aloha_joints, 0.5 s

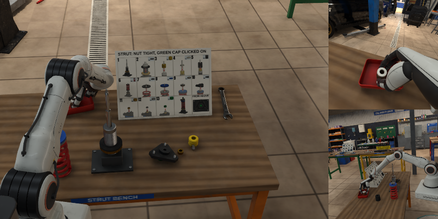R joints 1 62 68 55 39 -66, 831 154 733, -11 44 -89, 97 23 0, 34, tips 22 38 177, 34 93 178, 9 93 178, -15 61 79, -31 60 73. Torso joints 465. Base. Camera -550 -407 1861, 77 9 -63, 13 -99 2
[0.013, 1.079, 1.181, 0.956, 0.678, -1.150, 0.25, 0.022, 0.038, 0.177, 0.034, 0.093, 0.178, 0.009, 0.093, 0.178, -0.015, 0.061, 0.079, -0.031, 0.060, 0.073, 0.465, 0.000, 0.000, 0.000]

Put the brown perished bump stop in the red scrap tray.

[0.012, 1.081, 1.180, 0.957, 0.676, -1.150, 0.34, 0.021, 0.031, 0.177, 0.034, 0.098, 0.178, 0.009, 0.100, 0.178, -0.015, 0.058, 0.089, -0.031, 0.058, 0.078, 0.465, 0.000, 0.000, 0.000]
